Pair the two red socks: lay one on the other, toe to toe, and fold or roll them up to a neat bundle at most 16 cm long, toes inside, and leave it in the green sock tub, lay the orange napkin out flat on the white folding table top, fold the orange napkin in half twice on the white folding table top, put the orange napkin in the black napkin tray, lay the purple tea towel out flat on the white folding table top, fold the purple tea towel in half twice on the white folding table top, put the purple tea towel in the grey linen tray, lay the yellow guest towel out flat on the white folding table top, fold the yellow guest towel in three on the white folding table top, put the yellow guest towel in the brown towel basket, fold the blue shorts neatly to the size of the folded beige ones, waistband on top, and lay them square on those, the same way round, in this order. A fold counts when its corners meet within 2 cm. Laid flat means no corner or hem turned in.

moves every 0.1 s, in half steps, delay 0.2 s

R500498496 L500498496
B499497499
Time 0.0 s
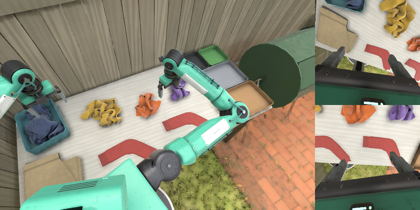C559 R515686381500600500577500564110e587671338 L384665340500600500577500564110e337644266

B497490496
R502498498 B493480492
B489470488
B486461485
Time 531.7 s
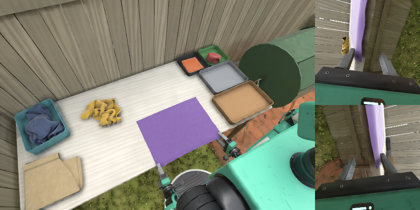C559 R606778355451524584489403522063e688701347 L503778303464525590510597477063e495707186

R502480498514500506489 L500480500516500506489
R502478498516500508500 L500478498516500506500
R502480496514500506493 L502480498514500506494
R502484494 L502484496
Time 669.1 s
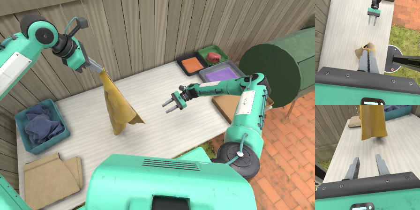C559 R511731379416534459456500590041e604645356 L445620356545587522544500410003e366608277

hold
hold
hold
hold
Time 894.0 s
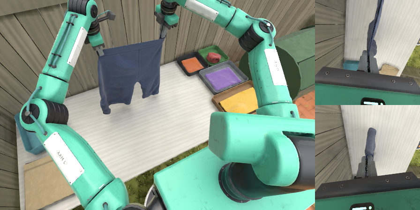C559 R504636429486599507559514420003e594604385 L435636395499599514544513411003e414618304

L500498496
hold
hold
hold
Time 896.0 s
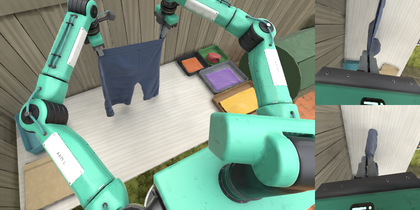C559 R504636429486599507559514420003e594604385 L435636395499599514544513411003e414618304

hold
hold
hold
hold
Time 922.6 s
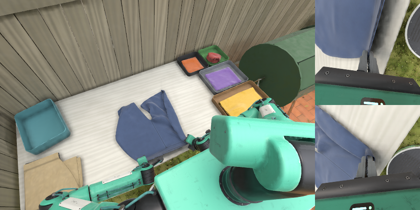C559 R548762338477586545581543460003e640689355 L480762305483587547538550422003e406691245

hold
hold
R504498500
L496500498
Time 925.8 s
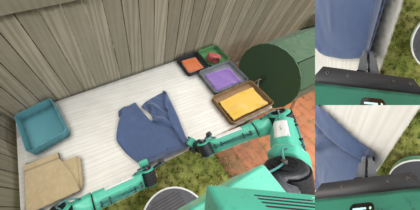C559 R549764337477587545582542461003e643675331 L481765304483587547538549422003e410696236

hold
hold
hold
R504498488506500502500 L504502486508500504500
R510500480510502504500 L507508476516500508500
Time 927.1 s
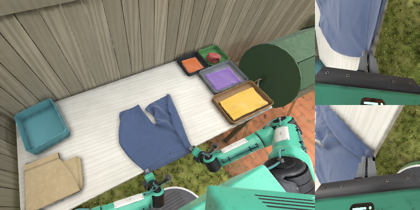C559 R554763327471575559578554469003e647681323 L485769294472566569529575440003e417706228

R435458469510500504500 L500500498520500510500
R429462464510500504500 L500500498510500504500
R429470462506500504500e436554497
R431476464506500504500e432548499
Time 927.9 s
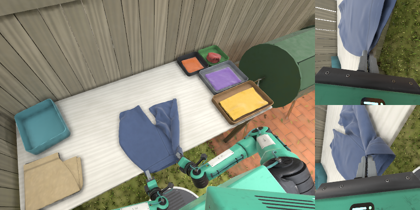C559 R529751314467565568574563476003e628701319 L486769294466547582521588458003e421709227

hold
hold
hold
hold
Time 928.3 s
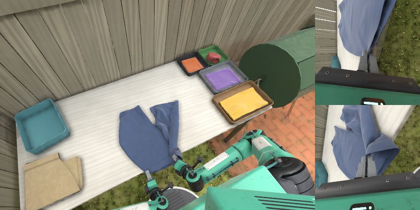C559 R525751311467564569573564476003e624704317 L486769294466547582521588458003e421709227

L500500498504500502514
L500500498508500504525
L502500496508500504500
L504498490508500504512
L507494470508500504500
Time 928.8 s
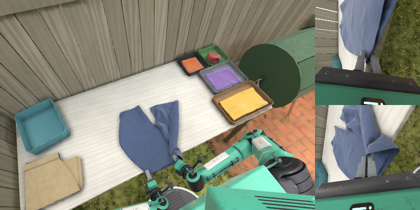C559 R525751312466564569573564476003e624704317 L485769294465544583520590461024e422710226

R498498496 L503488450510500504508
R486498490502500500500 L479482436510500504500e479492466
R468500483504500502500 L452482429508500504508e457478459
R450504477506500502500e446528491 L431482434e443466455
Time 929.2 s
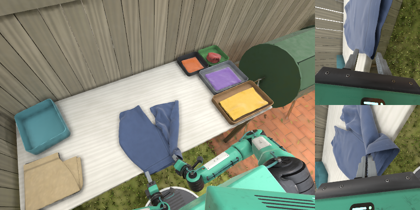C559 R525751311466564569573564476003e624704317 L486768288464538585517593466044e423711223

R439512469506500502500e434534485 L423484444502500500506e437456455
R431516464506498502500e433542467 L419484452e437450457
R431522460506498504500e443548445 L419486454502500500504e441448457
R433524463508500506500e445544443 L421488458e447446459
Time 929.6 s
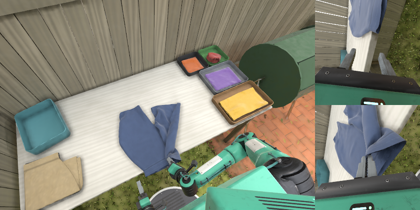C559 R515752307466561571573565479003e614710315 L473764275464534587515594469058e412704214

R439524465508500504500e443532457 L429490464e455450463
R451522473506500504500e449520473 L439490471e465456467
R462518481504498504500 L452492477e473464473
R480510490502498502500 L474496487
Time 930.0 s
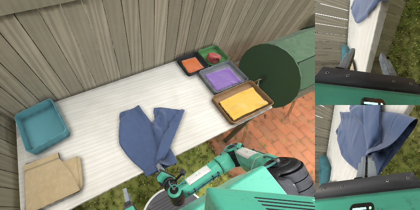C559 R501757300464556574571568482003e601719304 L456762266464534587516594470062e400693205

L494498496
L502498498
hold
hold
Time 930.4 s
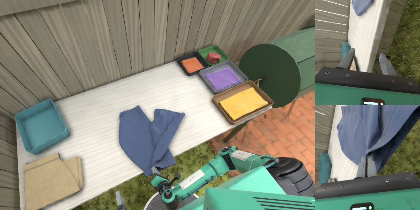C559 R495760297463555575570569484003e596720302 L450761263464534587516594470062e396688201

hold
L502498500
R502500500
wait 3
R478508480510502508500
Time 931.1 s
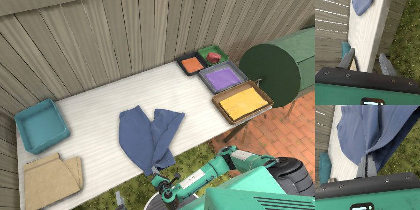C559 R495760297463555575570569484003e596720302 L450761263464534587516594470062e396688201

R455516459518504516500e459526441
R447516449520504520500e458530423
R457512457518502518500
R478512478514502514500
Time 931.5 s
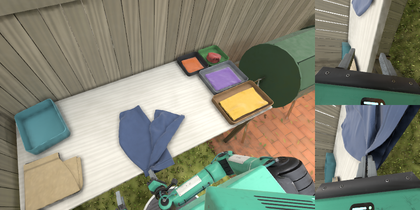C559 R489763292461545580565575488003e591723296 L450761263464534587516594470062e396688201

R498512498510500508500
R508508506
R510504506
hold
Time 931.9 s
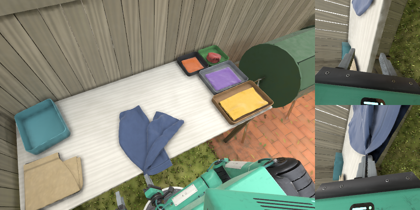C559 R485766288459534584558581495003e586726287 L450761263464534587516594470062e396688201

hold
hold
R502500500500500500514
R502500500500500500509
R502498500500500502509
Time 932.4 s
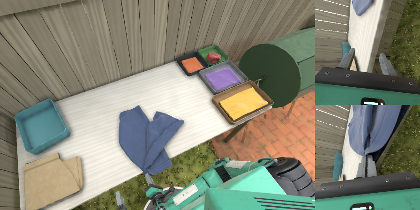C559 R486766289459535584558581495003e587726288 L449761263464534587516594470062e396688201

R502496498
R504496496502500500512
R510494486502500498500
R521490472502498494518
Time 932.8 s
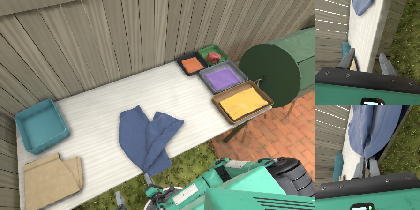C559 R486766289458534584558582495012e587726288 L450761263464534587516594470062e396688201

R529488469504496488500
R533488477506492480500e516498506
R526490491506494482500e512496512
R514496498
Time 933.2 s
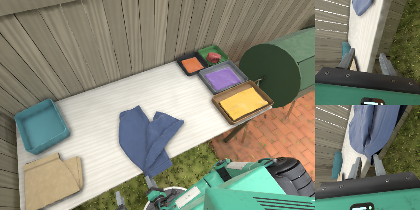C559 R489764285459535584562579498030e589726286 L449761263464534587516594470062e396688201

hold
hold
hold
hold
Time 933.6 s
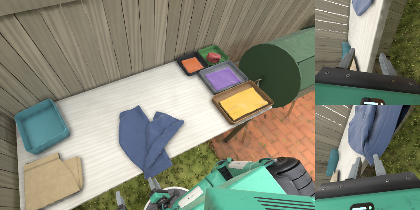C559 R492763283459536584568574502030e591726287 L450761263464534587516594470062e396688201

hold
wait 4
R514500504504494488505
R524502511510488478503
R530502513513488472500
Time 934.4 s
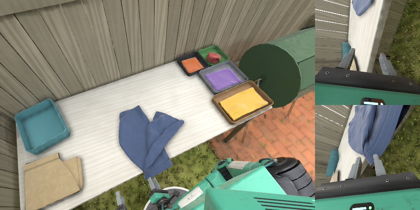C559 R492763283459536584568573502030e591726287 L450761263464534587516594470062e396688201

R530502511513488472500e511490526 L504498500
R528502509513488472500e509490526
R526504511515488472504e511492524
R528502511513488474500e514492522 L504498500
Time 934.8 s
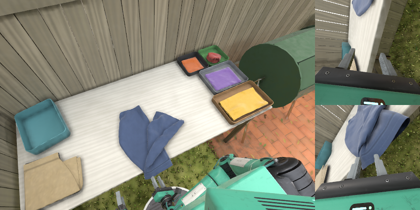C559 R498764286459537583581557515033e594724292 L450761263464534587516594470062e396688201

R530500515513488474500e513490524
R530502515513488472500e513488524 L504498500
R528502511513488472503e512490522 L504500500
R528502511513488472500e512490522
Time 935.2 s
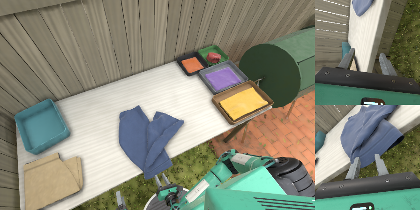C559 R504765289459537583588538527037e597722297 L450761263464534587516594470062e396688201

R528502511515488472500e512490522 L504500500
R524500511515488472500e508490518 L512500504500500502500
R522502508517488472504e504490518 L522502508
R520504508517488472500e500490516 L528504511
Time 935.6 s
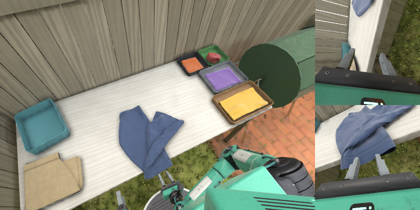C559 R509766291459537583591515538040e600720302 L450762263464534587515594470062e397689202

R520504508517488474500e502492516 L528504511502500500500
R520502508517488474500 L526504511
R520502506519488472504e512494508 L526504513502500502500
R520504506519488470500e514494504 L526504513
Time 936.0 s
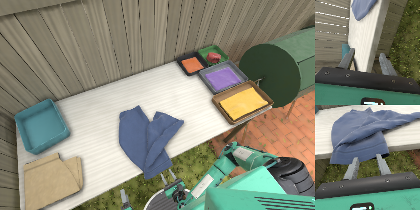C559 R513766293458535584588492547044e601718306 L456763266463533587515594471062e400693204

R520504506517488472500e518496502 L528504511
R518504508517488474500e514494506 L526504511502500500500
R518504506517488472504e510494510 L526506513
R518504508517486472500e516494504 L526506513
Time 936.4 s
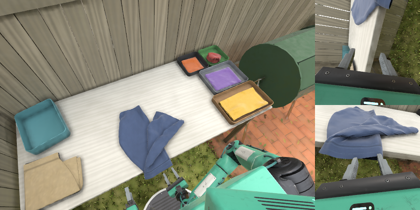C559 R517767295458533584579468552048e603717307 L461764268463532587514595471062e403697207

R518504506517486472500e524496499 L528506513502500502500
R514504506519488472500e514498500 L528506513
R510504504521488470503 L532508515
R504502506521488470500 L530508517502500500500
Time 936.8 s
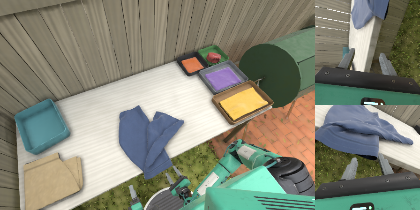C559 R520769296456532584564446554052e607715308 L466765271463530588513595473062e408701210

R502504506519488470500 L532508519504500500500
R502504506519488472500e500498502 L532508517
R504504504519488472503e510500494 L532508517502502502500
R506504504519488470500 L532508517502502502500
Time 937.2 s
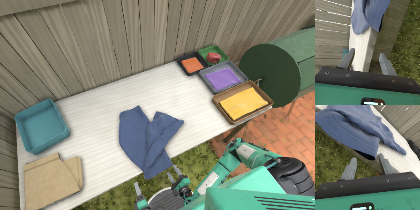C559 R521770298455529584545426550055e607715310 L473767275463528588513596475062e413706213

R504504504519488470500 L532508515e528518523
R502504504521488472500 L532508515502500500500
R504504504521488472500 L530508517504502502500
R506502504519490470500e504498502 L530508515
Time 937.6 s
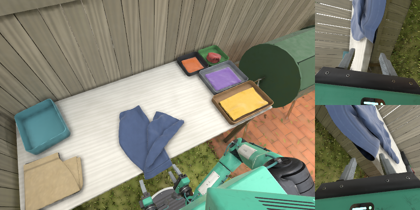C559 R522771299453527584523412541058e607714310 L479769279463527589512596476062e419710217

R506502504519490470504e514500494 L532506515502500500500
R504504504519488472500e510498498 L532506515502500500500
R502504506519488474500 L530506515
R502502504512492482500 L518502510502500500500
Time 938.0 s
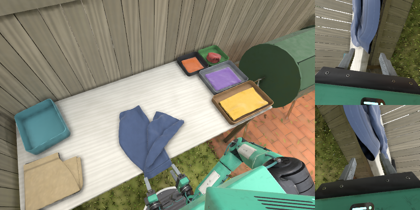C559 R523772300452525584500404529062e608714310 L486771283463525590511597478062e425713220

hold
R500498498
hold
hold
